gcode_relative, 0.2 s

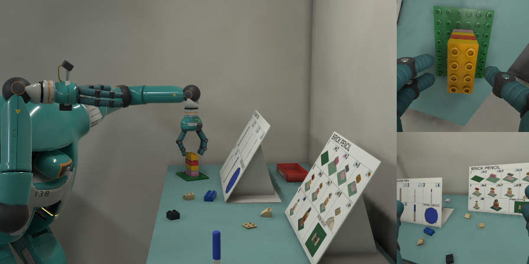R 457 -59 411, 58 81 -7, 80 -58 -12, 126, tips 0 -75 146, 12 74 147, -12 74 147. L 241 637 105, -2 0 -100, -55 -84 1, 53, tips 0 31 146, 12 -39 147, -12 -39 147. Base. Camera 1409 -1100 548, -54 82 -17, 84 55 -1

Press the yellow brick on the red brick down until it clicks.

T2 G91 G1 X6.9 Y12.5 Z17.0 A1.3 B-0.9 C0.0 S72.0
